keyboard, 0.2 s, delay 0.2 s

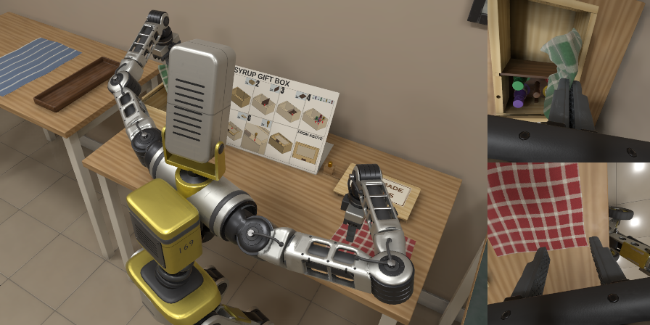R 303 997 821, 0 100 1, -47 1 -88, 50. L -275 909 1551, 11 98 16, 54 -19 82, 3. Base. Camera 1150, 0 67 74, 100 0 0

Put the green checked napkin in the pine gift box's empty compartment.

L> a1 w1 x1
